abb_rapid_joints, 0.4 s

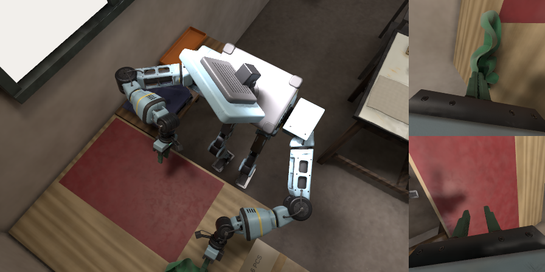R joints 122 52 -84 131 73 -88 -11, 467 -192 172, 42 4 -91, 91 -1 42, 33. L joints 93 32 -74 81 18 -56 -22, 745 210 59, 84 5 -54, -54 -4 -84, 2. Torso joints 383. Base. Camera 751 224 1364, -36 -24 -90, -55 83 0
T_ROB_R: MoveAbsJ [121.8,52.0,-83.7,131.4,73.4,-88.1,-11.0], vmax, fine, tool0;
T_ROB_R: g_MoveTo 32.8;
T_ROB_L: MoveAbsJ [93.3,32.0,-74.4,81.5,17.6,-56.5,-22.2], vmax, fine, tool0;
T_ROB_L: g_MoveTo 1.7;
Set_torso [382.6];
Set_base [0.0,0.0,0.0];

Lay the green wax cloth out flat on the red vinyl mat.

T_ROB_L: MoveAbsJ [98.7,34.3,-73.8,87.3,24.2,-59.6,-26.7], vmax, fine, tool0;
T_ROB_L: g_MoveTo 0.7;
Set_base [-0.1,0.1,0.0];
